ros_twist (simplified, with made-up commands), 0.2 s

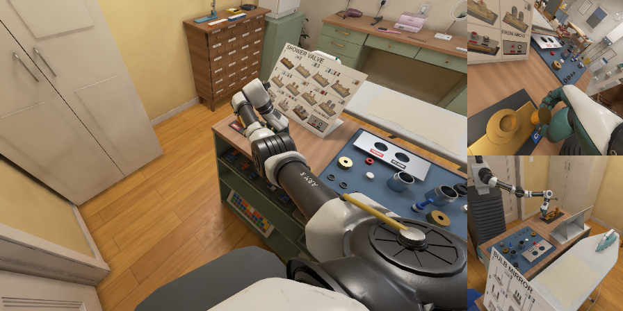R 520 -448 67, 1 0 -100, -73 -68 0, 27, tips 14 26 124, 25 68 125, 6 67 125, -10 43 55, -22 42 51. Base. Head -25 50. Camera 66 -36 643, 57 -27 -77, -42 -91 0

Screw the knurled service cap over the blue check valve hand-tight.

twist: {linear: {x: 0.000, y: 0.000, z: 0.000}, angular: {x: 0.00, y: 0.00, z: 0.00}}
gripper: {position: 0.012}
thumb: {thumb_x: -0.011, thumb_y: -0.061, thumb_z: 0.030}
index: {index_x: 0.004, index_y: 0.037, index_z: 0.012}
middle: {middle_x: 0.002, middle_y: 0.032, middle_z: 0.016}
ring: {ring_x: 0.000, ring_y: 0.000, ring_z: 0.000}
little: {little_x: 0.000, little_y: 0.000, little_z: 0.000}
cmd_vel: {linear: {x: 0.000, y: 0.000}, angular: {z: 0.00}}
head: {pan: 0.00, tilt: 0.00}
